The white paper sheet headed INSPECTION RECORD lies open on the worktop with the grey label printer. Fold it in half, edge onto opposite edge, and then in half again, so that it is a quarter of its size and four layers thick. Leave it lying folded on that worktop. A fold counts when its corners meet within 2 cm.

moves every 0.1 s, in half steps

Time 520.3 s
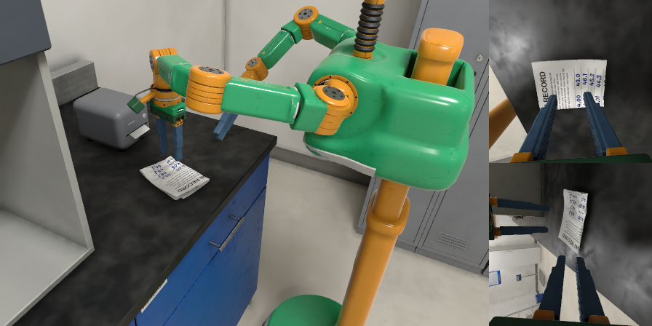C535 R487632469457550424525587543015e549575537 L461635447500600500421500562040e488570404

hold
hold
hold
L515510524500500500505
L525522549
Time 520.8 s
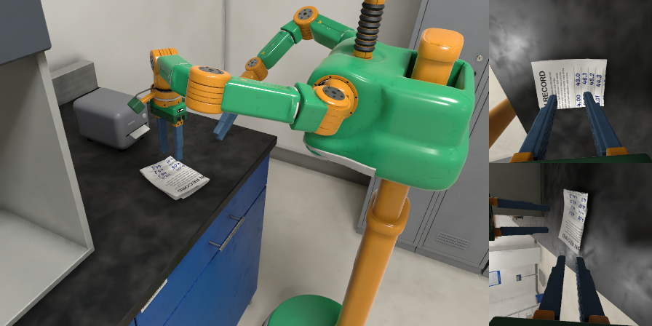C535 R487632469457550425525587543015e549575537 L461636448500600500421500562040e488570405

L528538556
L526550550
L517560530
L508562511
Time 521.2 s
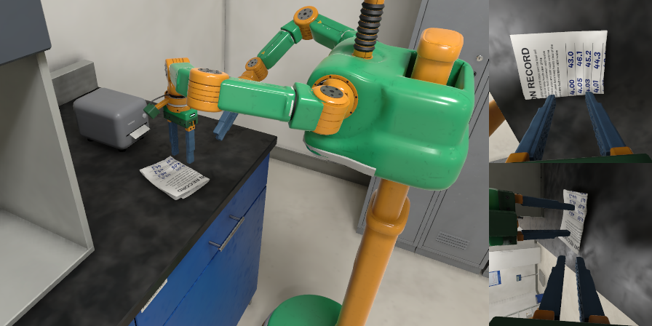C535 R487632469457550425525587543015e549575537 L466646458500600499421501562045e487575413

L503552500
R502500499 L503538498
L502520499
Re499500498 L503508500e500498503
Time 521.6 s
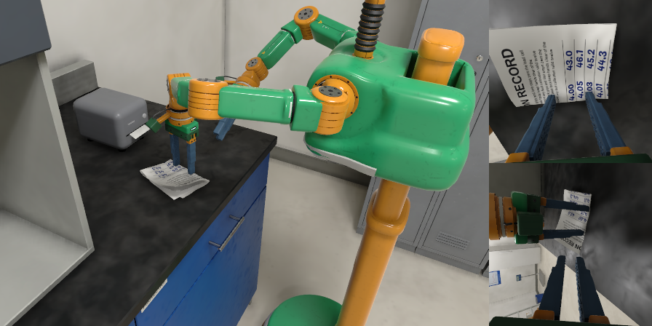C535 R487632469457550425524587543015e549575537 L466653458500600500421500562045e487579414

L503484500
L502460499
L502442499
L503438498
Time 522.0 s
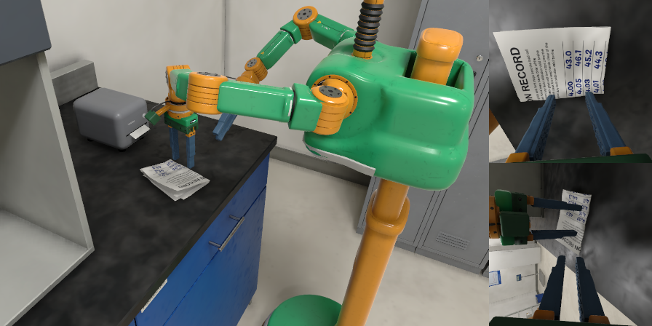C535 R487632469458550424525587543015e549575536 L466646458500600500421500562045e487575413

L505458497
L503484498500500500500
hold
hold
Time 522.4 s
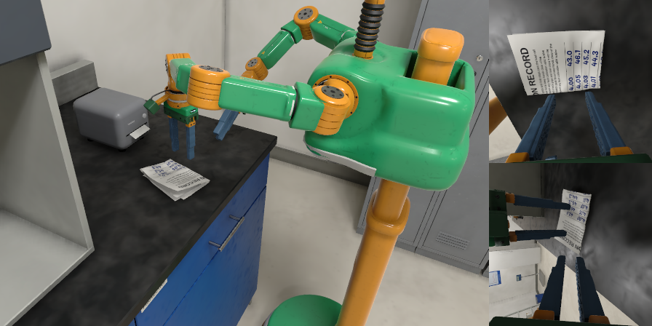C535 R487632469457550424524587543015e549574536 L466641458500600500421500562045e487573412

L526502481
L548504463
L558514454e504492448
L556524455
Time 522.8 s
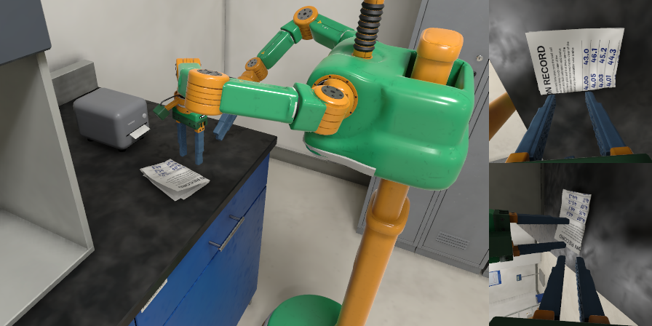C535 R487632469457550424524587543015e549574537 L473643453499600501421499562045e488572404

L538540470
L515552490
L504550499
L503536500
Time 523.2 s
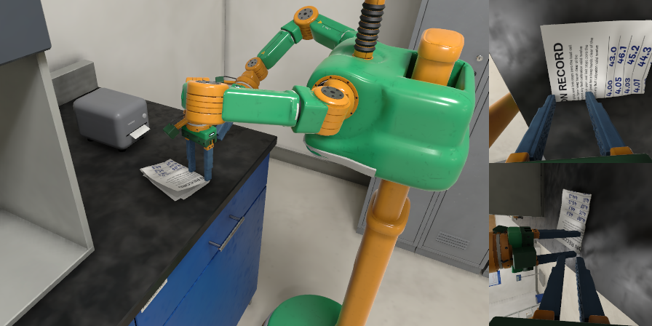C535 R487632469457550425525587543015e549574536 L477652449500600500421500562045e488576402

L503518498
L503502498
L502484499
L500460500
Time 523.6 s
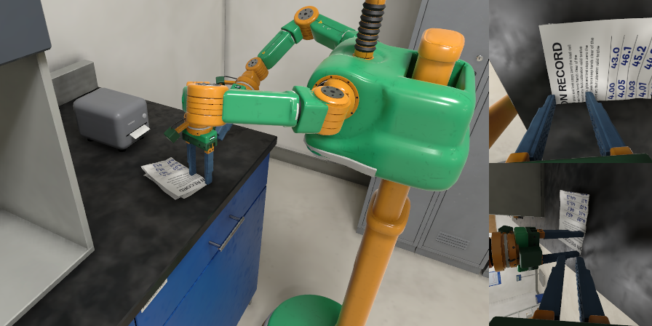C535 R487632469457550424525587543015e549575536 L478652449500600500421500562045e488576402

L496440498
L488434497
L467440492
L445452488
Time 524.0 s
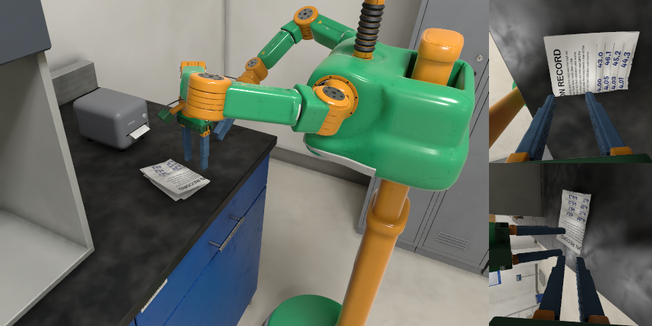C535 R487632469457550424524587543015e549575537 L474640448500600500421500562045e489571400

L428466485
L425478485
L453488489
L485496496
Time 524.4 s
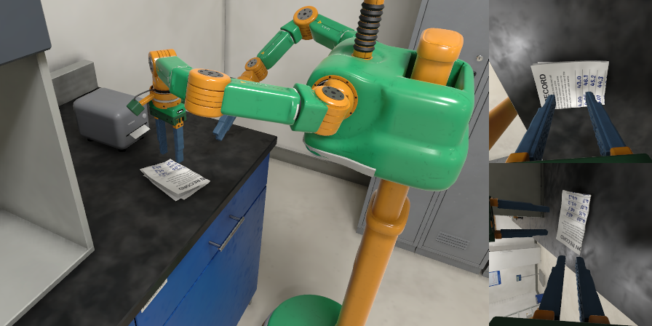C535 R487632469457550425525587543015e549575536 L460635446501600500421501562045e488571402

hold
hold
L502498499500456500497e501494504
L500500500500412500497
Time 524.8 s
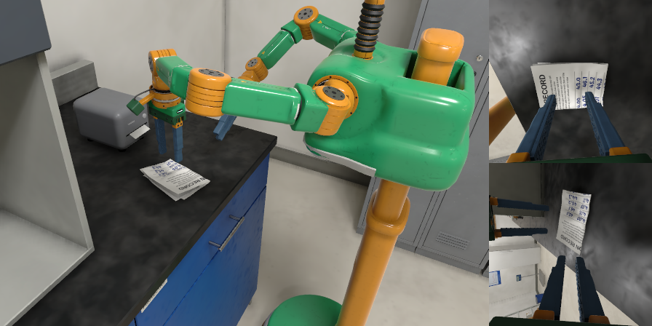C535 R487632469457550425525587543015e549574537 L460635445500600500420500560044e488570402

L500500500500394500500
L503500500500392500500e502490506
L504498499500390500500
L504498499500392500500
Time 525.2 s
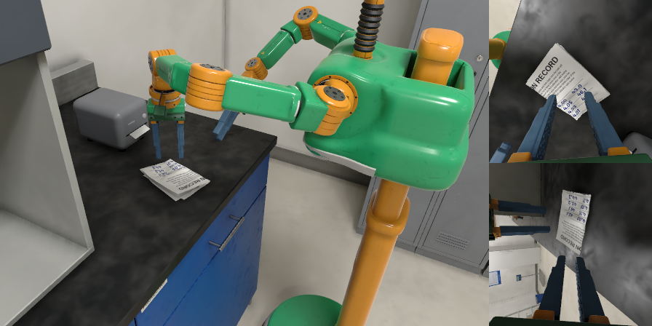C535 R487632469457550424525587543015e549574536 L460635445500600500403500478042e489568403

L503500500502392499500
L505504494502398499500
L517518468502436496500e505500469
L530536442503476498500
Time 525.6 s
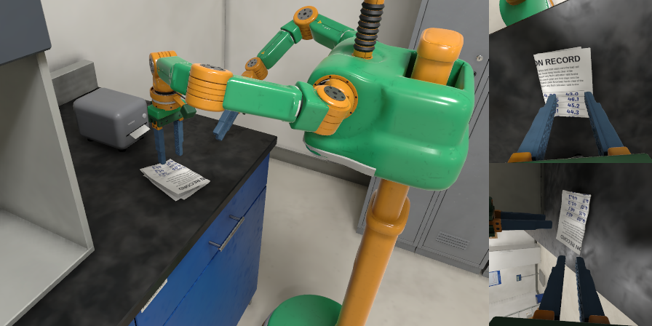C535 R487632469457550424525587543015e549574536 L461637443500600500437500422042e489568400

L534542431503496498500
L532538435502500496500
L521524460
L510510486
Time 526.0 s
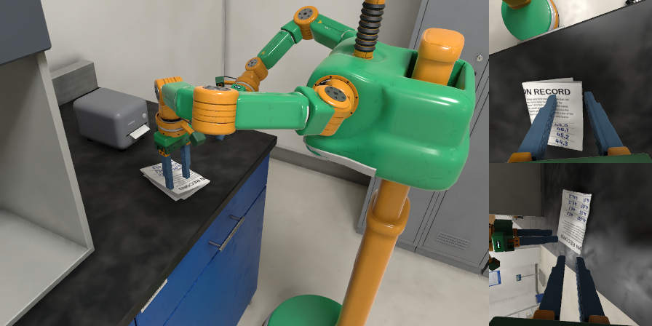C535 R487632469457550425524587544015e549574536 L467644431502600503439503421042e492572387

hold
hold
hold
hold
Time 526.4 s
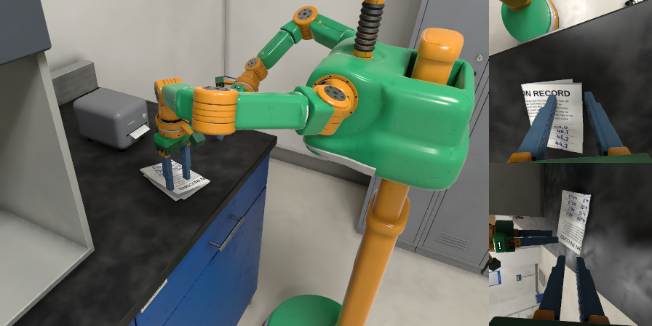C535 R487632469457550424525587543015e549574536 L467644431502600502438503421042e492572387

L499514496
L498528494
L499536496
L500534497
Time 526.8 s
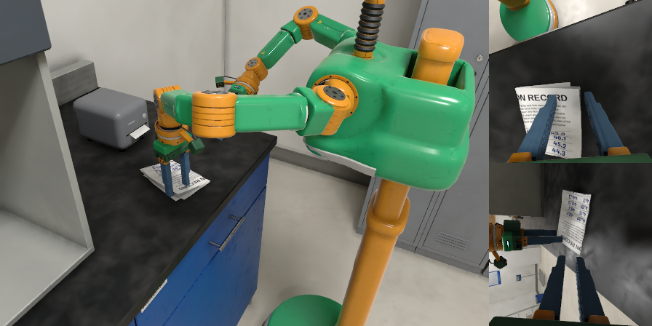C535 R487632469457550425525587543015e549574536 L466649430502600502438503421042e492574388

L502528499
L503522500
L503514500
hold
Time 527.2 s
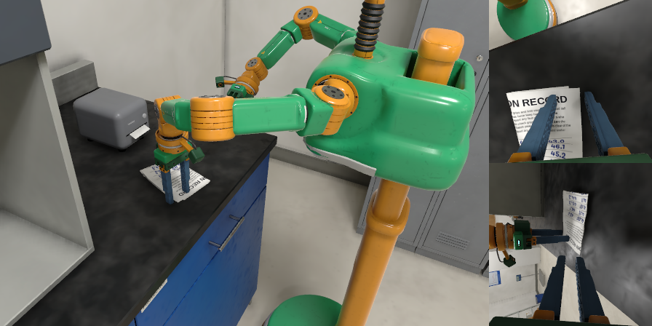C535 R487632469457550425525587544015e549574536 L466654430502600502438503421042e491576389

hold
hold
L505504504502500499493
L507504507
L509504509502500499493
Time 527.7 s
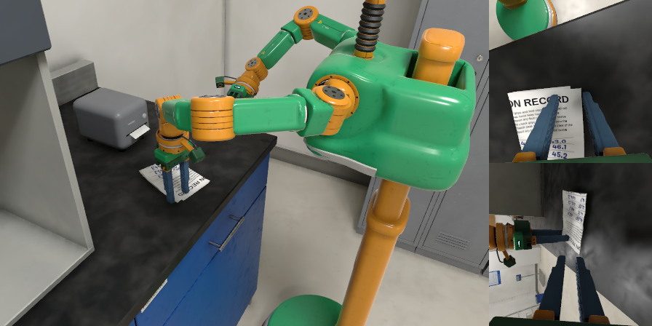C535 R487632469457550425525587544015e549575536 L466654430502600502438503421036e491576389

hold
L506504505500500500497
hold
hold
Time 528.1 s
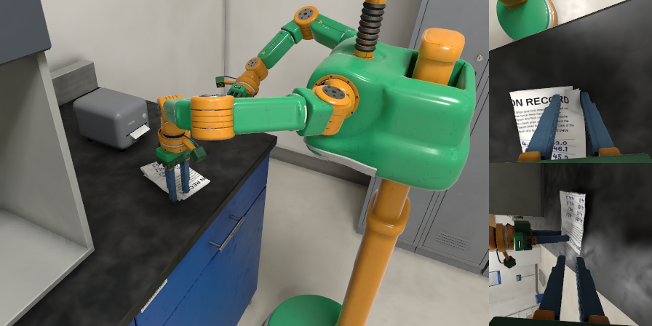C535 R487632469457550425525587543015e549575536 L467654431502600502438502421030e491576389

hold
hold
hold
L506504501500500500493
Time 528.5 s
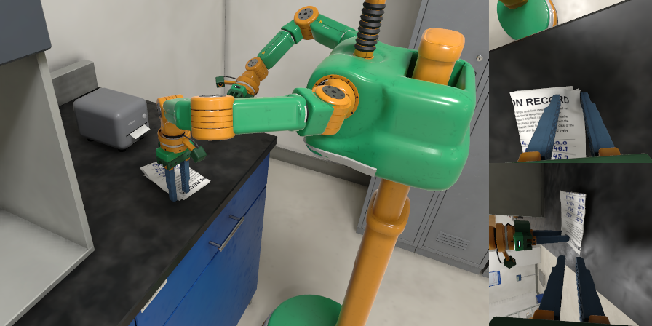C535 R487632469457550425525587543015e549575536 L467654431502600502438503422030e491576389

L508504504
L506504505500500500496
L504504502
hold
hold
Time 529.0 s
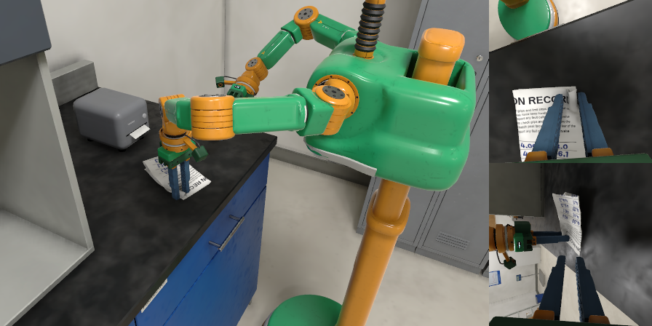C535 R487632469457550425525587543015e549575536 L468654432502600503438503422022e491576389

hold
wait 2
L499504496500500500517
L496504491
L493504487
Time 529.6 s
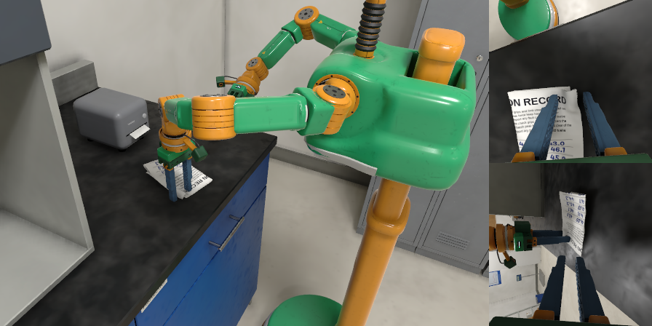C535 R487632470457550424524587543015e549575536 L468654432502600503438503422038e491576389

L493504487
hold
hold
hold
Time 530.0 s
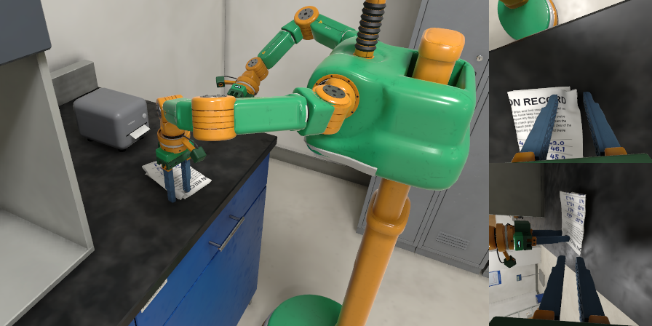C535 R487632470457550424524587543015e549575536 L467654431502600503438503422038e491576389

R500500497 L500494497
L502478499
L503454500e505476497
L506440501e506468498
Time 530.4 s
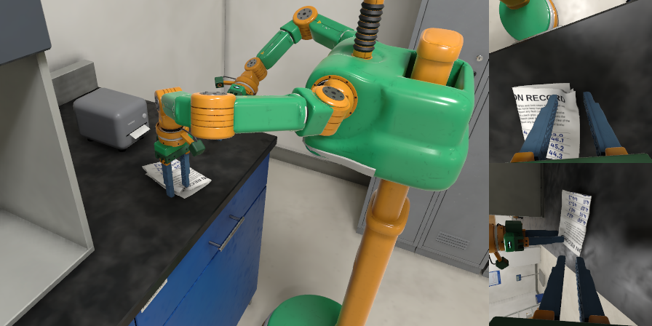C535 R486632469458550424525587544015e549574536 L467649431502600503438503421039e492574388

L506456501e504478499
L506482501e500496503
R502500499
hold
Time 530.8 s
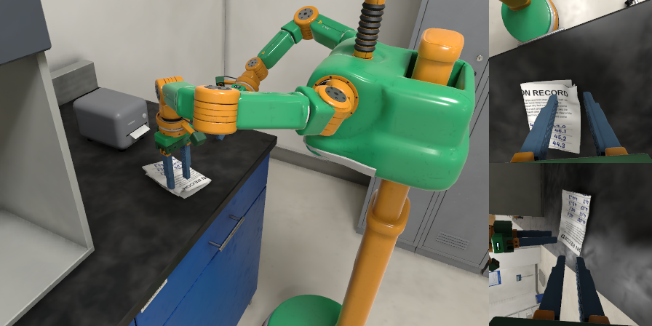C535 R487632469457550425525587543015e549574536 L467643431502600503438503422039e493571387

R502500499
hold
R504500502500500500515 L503500500498522501506
L503500500498564501500
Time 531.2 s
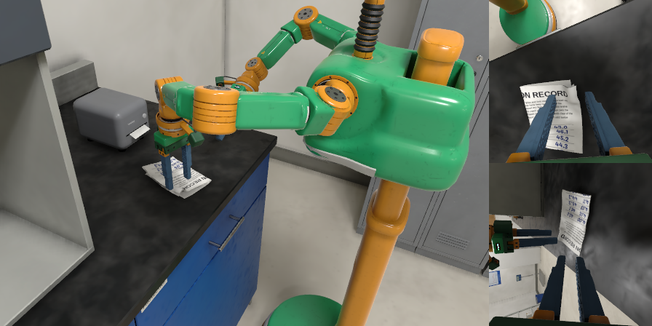C535 R487632469458550425525587543015e549574536 L467644431502600502434503425044e492571387

L503500500500596500500
L503500500500608500500
L503500500500608503500e497498507
L503498500500608503500
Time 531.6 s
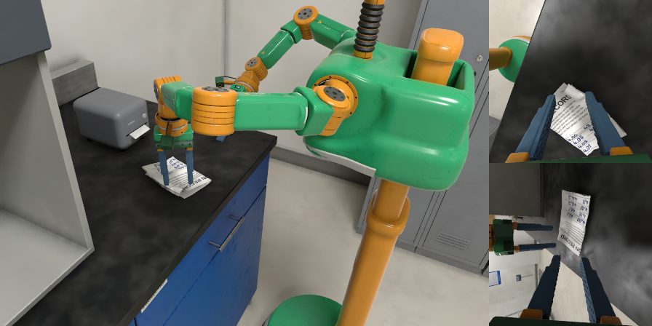C535 R487632469458550425525587543030e549574536 L467644431503600500400503498045e492572388

L503498500498608501500
L503500500498608501500
R490508497500504500500 L492500513501584502500
R471524494500508500500 L475500537502544503500
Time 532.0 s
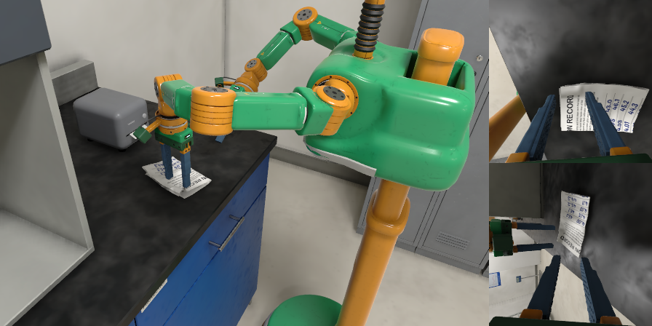C535 R485633469456550425526587543030e548575536 L466644433503600499420503560045e491573390

R457538491498512501500 L463502558
R451544493498514501500 L459504564502500503500e482500574
R452544495501516502500 L468514552503498505500
R454542494501516502500 L482530530
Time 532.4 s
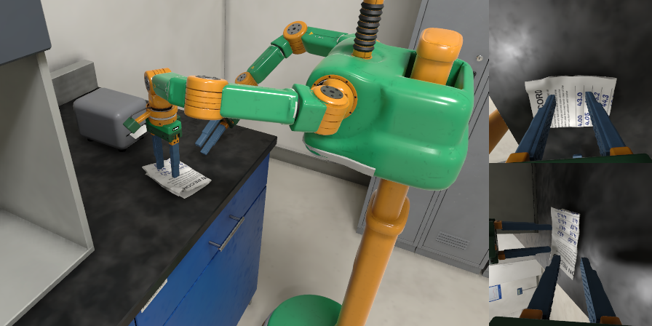C535 R475642467449550430529587540030e543584532 L458646444501600499421501562045e488574403

R465532493501512502500 L494542512
R482514496 L500542503
L501530502
R503500500500502500500 L502514499
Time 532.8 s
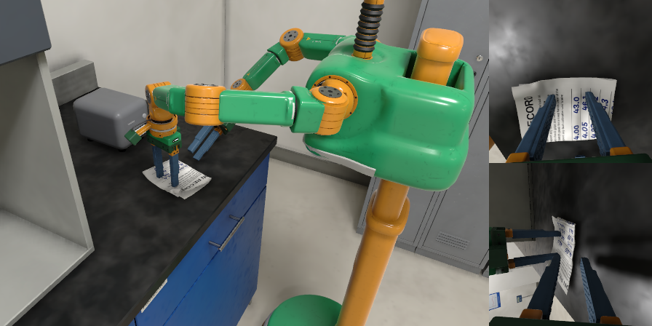C535 R471645467447550432531587539030e540588528 L457654445500600500421500562045e487578406

hold
R503500500
hold
R497500500505500497500
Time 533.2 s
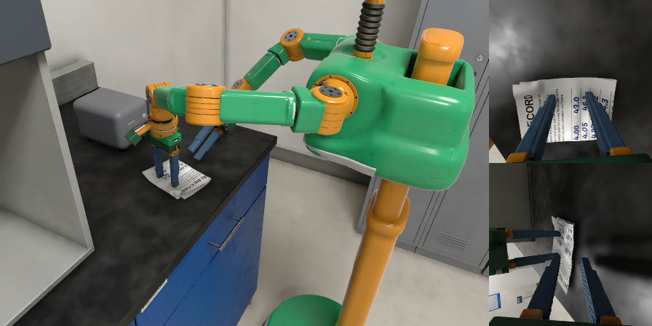C535 R471646467447550432531587539030e540588529 L457653445500600500421500562045e487578405

R487500499515498487500
R480500502523498481500
R475500503528500480500
R477500502528502480500
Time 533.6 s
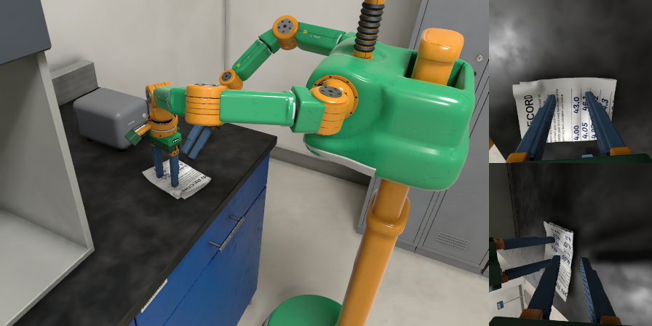C535 R467646467454564439540577551030e533577519 L457653445500600500421500562045e487578406

R480500502528500480500
R478502501528500480500
R479506498526500481500
R482510498521502485500
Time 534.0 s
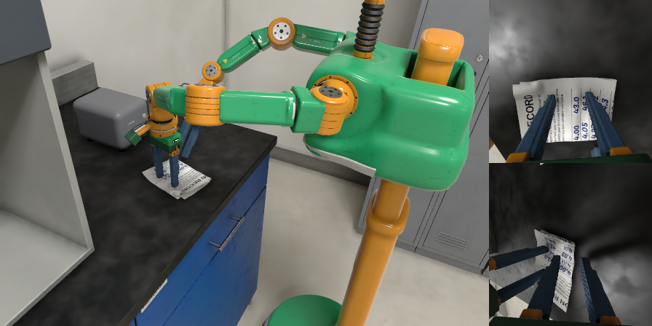C535 R462646467465581453549559564030e527574503 L457653445500600500421500562045e487578406

R489512498
R496510498
R500506500
hold
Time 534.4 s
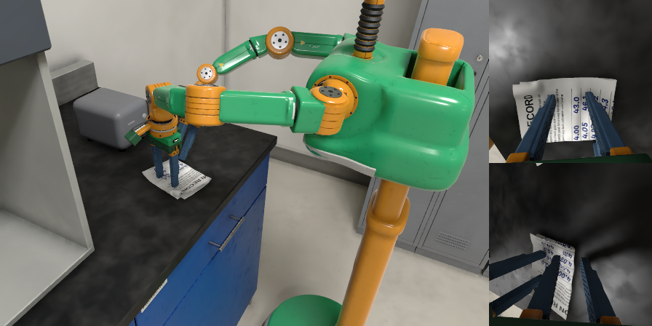C535 R460649466467584457552554566030e526578499 L457653445500600500421500562045e487578406

hold
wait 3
R506498501
hold
hold
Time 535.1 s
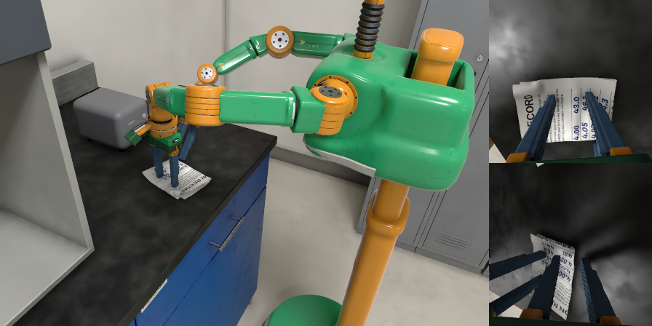C535 R460649466467584457552554566030e526578499 L457653445500600500421500562045e487578405

hold
R503502500
R503506500
R504506499e500514503
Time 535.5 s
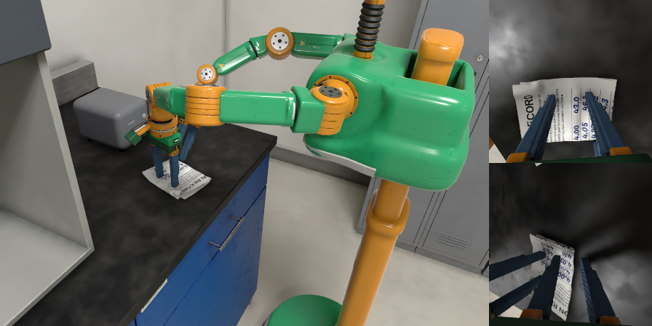C535 R460649466467584457552554566030e526579499 L457653445500600500421500562045e487578406

R504506499e499514506
Re498514501
hold
hold
hold
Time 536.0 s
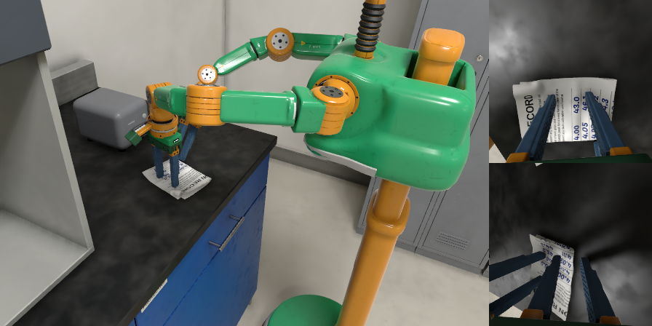C535 R460649466467584457552554566029e526580499 L457653445500600500421500562045e487578406

R500502497
R499500496
R495500493500500500500
R494500492
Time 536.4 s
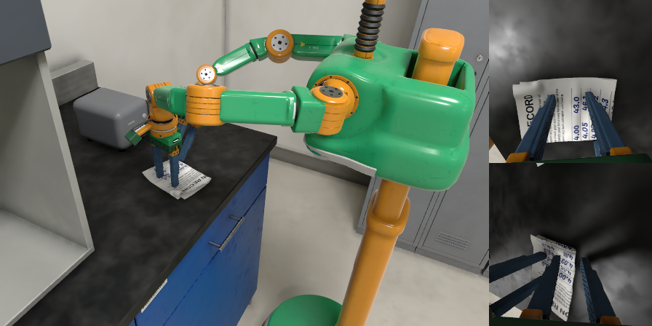C535 R459649466467584457552554566030e526581498 L457653445500600500421500562045e487578406

R494500492
R498498494
R500496497e500508507
R500494497496500505500 Le500502503
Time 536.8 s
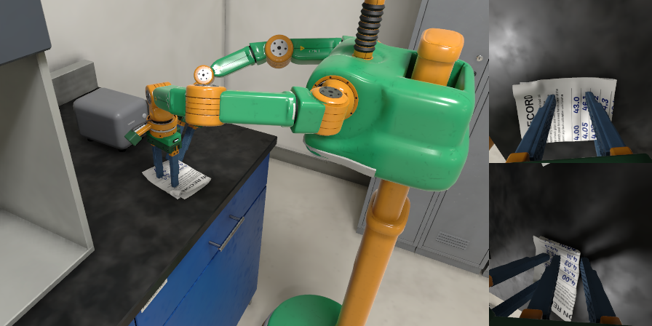C535 R458649464467584457552554566030e526583497 L457653445500600500421500562045e487579405

R502490499489500508500
R502488499484500512500e507498544 Le498496504
R502488496479500515500
R500486497477500519500
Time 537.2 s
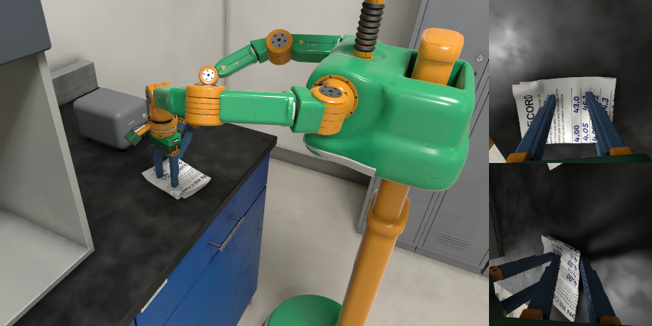C535 R457647463461576449547564560030e527583505 L457653445500600500421500562045e487578406

R502490499485500513500
hold
hold
hold
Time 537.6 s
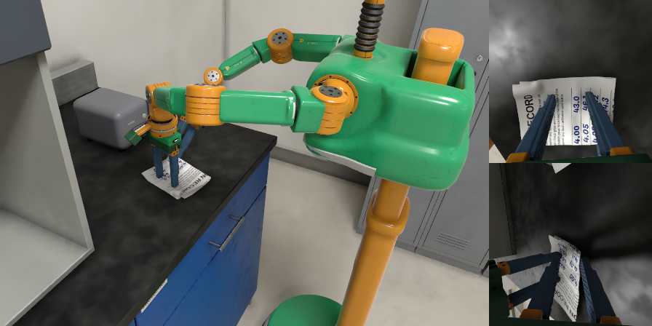C535 R457645463456571444543571556030e528584509 L457653445500600500421500561045e487578406

hold
R504496499487500509500
R503492498476500517500
R503490500472500523500
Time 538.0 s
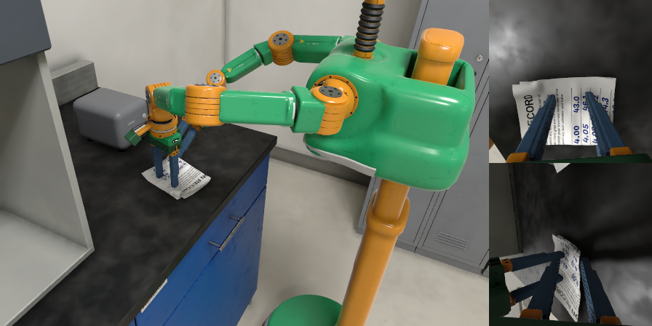C535 R457645463453563439539578550030e530587513 L457653445500600500421500561045e487578406

R503490500472500523500
R503492500475502520500
R502496499477502516500
R499500496484500512500
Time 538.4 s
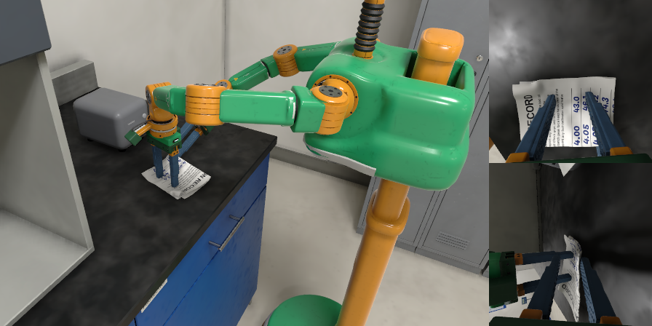C535 R457643463444544429527590534030e536598518 L457653445500600500421500561045e487578405

R497504492490500507500
R493504487
R494504485
R493504487
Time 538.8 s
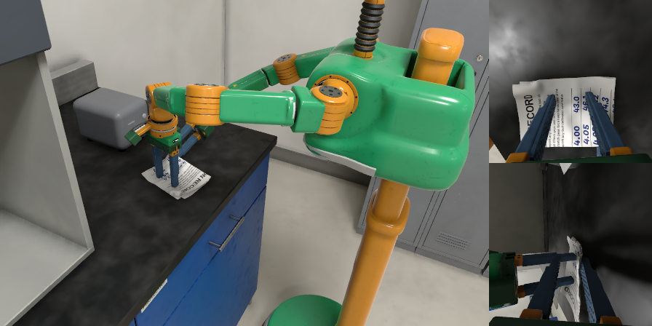C535 R455644461443539427524592530030e535602515 L457653445500600500421500562045e487578406

R495502489
R498500494
hold
hold
hold
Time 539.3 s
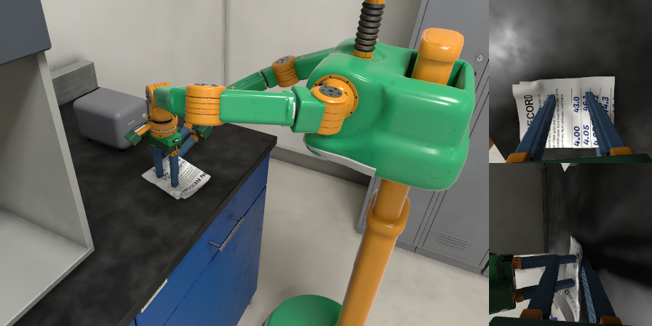C535 R454645459443539427524592530030e534602512 L457653445500600500421500562045e487578406

R503500500500500500493 L503484500
R502504499 L503464500
R503506498500500500493 L503448500
R504504499 L504442499
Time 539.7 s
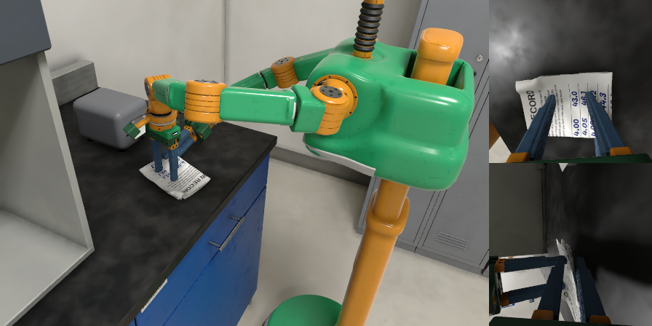C535 R453646459443539427524592531016e534603511 L457647445500600500421500561045e487575404

R506502501501500502494 L502436496
R507502503 L500434493
R506502501500500500497 L493432487
L491436484
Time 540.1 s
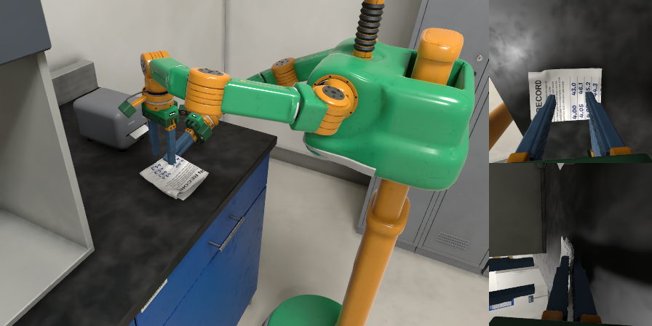C535 R454646459443539427524592531005e534603511 L456634443500600501421499561045e488570403

R503498500500500500497 L495460489
hold
R506498501 L503498500
hold
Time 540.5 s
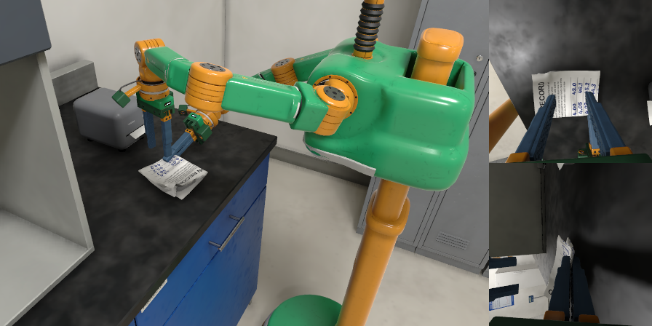C535 R453646459443539427524592531002e534603511 L455629442500600501421500561045e489568403

hold
R506498501500500500504
hold
hold
R507482503497500502500 L501476492e503482505
